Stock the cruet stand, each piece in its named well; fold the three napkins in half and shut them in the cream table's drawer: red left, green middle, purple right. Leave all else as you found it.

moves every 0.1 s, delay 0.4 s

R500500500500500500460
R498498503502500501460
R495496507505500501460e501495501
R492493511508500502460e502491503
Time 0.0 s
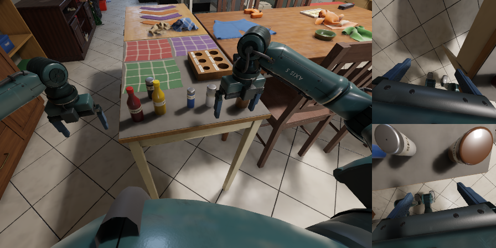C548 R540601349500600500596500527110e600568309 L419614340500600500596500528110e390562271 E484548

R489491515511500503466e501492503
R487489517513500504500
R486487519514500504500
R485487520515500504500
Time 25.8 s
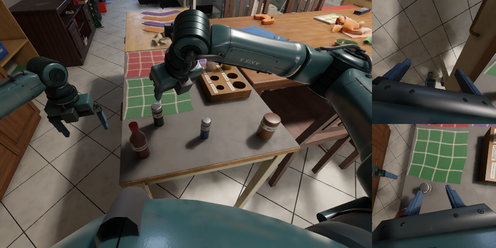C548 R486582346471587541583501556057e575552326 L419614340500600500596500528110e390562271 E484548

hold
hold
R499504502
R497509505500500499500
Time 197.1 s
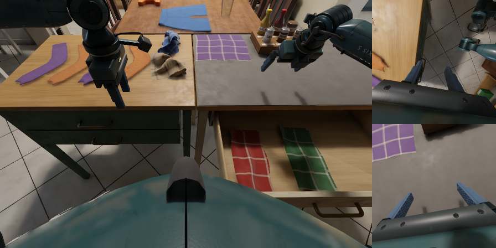C552 R585596384499588547600501501110e617550289 L458587336500600500501500400055e399521294 E500552

B500534500
B500532500
B500530500
B500527500
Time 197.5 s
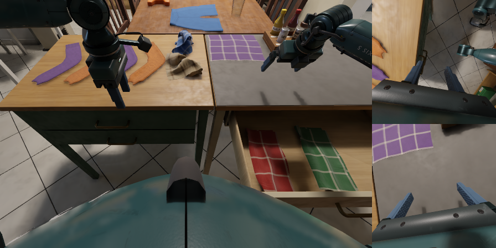C552 R585596384499588547600501501110e617550289 L458587336500600500501500400055e399521294 E500552

B500524500
B500521500
B500517500
B500513500
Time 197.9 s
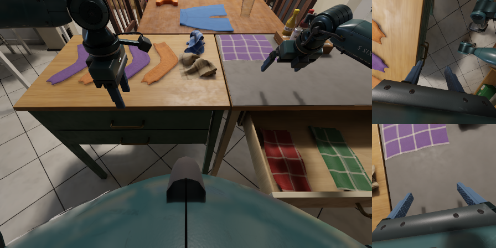C552 R585596384499588547600501501110e616550289 L458587336500600500501500400055e398521294 E500552

B500509500
B500506500
B502502500
B511500501
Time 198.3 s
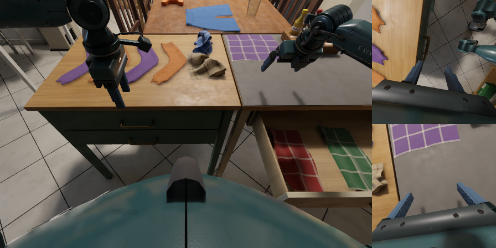C552 R585596384499588547600501501110e616550289 L458587336500600500501500400055e398521294 E500552

B526500500
B542500500
B551500500
B553500500
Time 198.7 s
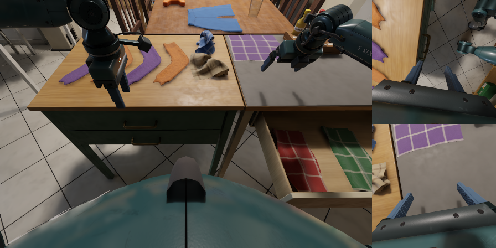C552 R585595384499588547600501501110e615550289 L458587336500600501501501400055e397521294 E500552

B548500500
B537500500
B522500500
hold
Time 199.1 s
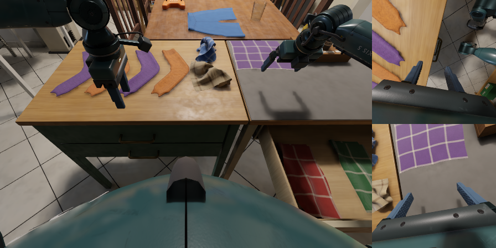C552 R585596384499588547600501501110e615550286 L458587336500600501501501400055e397521291 E500552

hold
hold
hold
hold
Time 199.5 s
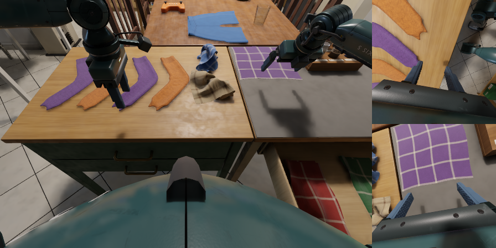C552 R585596384499588547600501501110e615550288 L458587336500600500501500400055e397521293 E500552

hold
R500502504
R501505510
R502508516
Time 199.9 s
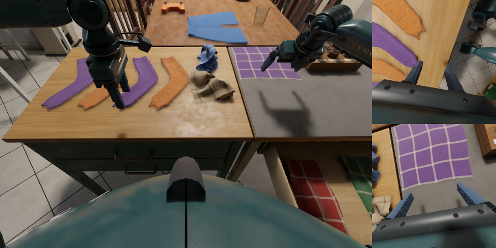C552 R585596384499588547600501501110e615550289 L458587336500600500501500400055e397521294 E500552

R502510519
R502511520500501500500
R502512520
R501515518
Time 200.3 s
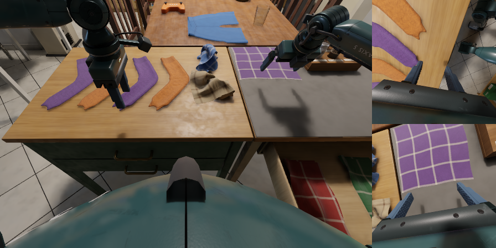C552 R585597387499588547600501501110e613551291 L458587336500600501501501400055e397521294 E500552

R500518514
R500515509
R501510504
R501505501
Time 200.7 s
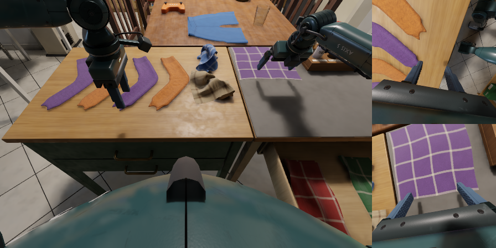C552 R586602396499589547600501500110e606552297 L458587336500600501501501400055e397521294 E500552

hold
hold
hold
R500500500
